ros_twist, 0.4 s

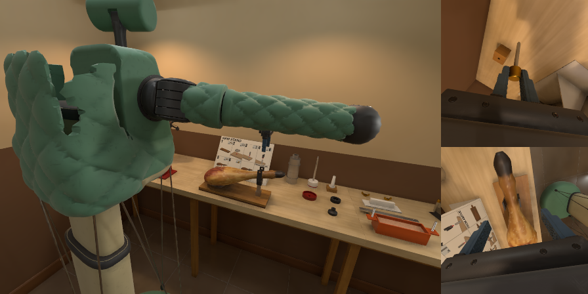R 634 -363 345, 0 0 -100, -99 -14 0, 92. L 747 581 200, 8 47 -88, -87 -40 -28, 20. Base. Camera -400 -709 695, 80 50 -32, 54 -84 3

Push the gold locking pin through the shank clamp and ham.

right_twist: {linear: {x: 0.000, y: -0.001, z: 0.000}, angular: {x: 0.00, y: 0.00, z: 0.00}}
right_gripper: {position: 0.092}
left_twist: {linear: {x: -0.057, y: -0.230, z: 0.041}, angular: {x: -0.10, y: -0.40, z: 0.22}}
left_gripper: {position: 0.007}
cmd_vel: {linear: {x: 0.000, y: 0.000}, angular: {z: 0.000}}
